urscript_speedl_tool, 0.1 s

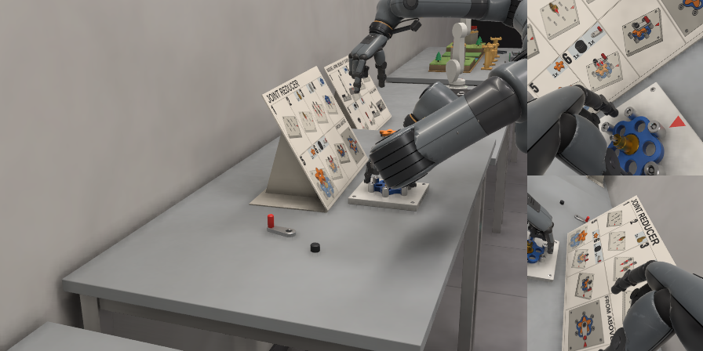R 268 332 1797, 0 100 0, -81 0 -58, 58, tips 17 -4 123, 28 97 125, 6 44 75, -13 40 67. L 279 509 1516, -1 100 -3, 96 0 -28, 63, tips 16 7 124, 28 -99 125, 6 -44 75, -13 -40 66. Camera 1373, -1 31 95, 100 3 0

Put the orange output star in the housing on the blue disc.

speedl(in_tool([-0.074, -0.112, 0.056, 0.00, 0.00, 0.13]), a=5) # right
rq_move(137) # right
set_thumb([0.000, 0.047, -0.006]) # right
set_index([-0.005, -0.036, 0.003]) # right
set_middle([0.000, 0.000, 0.000]) # right
set_ring([0.000, 0.000, 0.000]) # right
speedl(in_tool([-0.063, -0.060, -0.110, 0.01, 0.01, -0.26]), a=5) # left
rq_move(90) # left
set_thumb([0.000, 0.000, 0.000]) # left
set_index([0.000, 0.000, 0.000]) # left
set_middle([0.000, 0.000, 0.000]) # left
set_ring([0.000, 0.000, 0.000]) # left
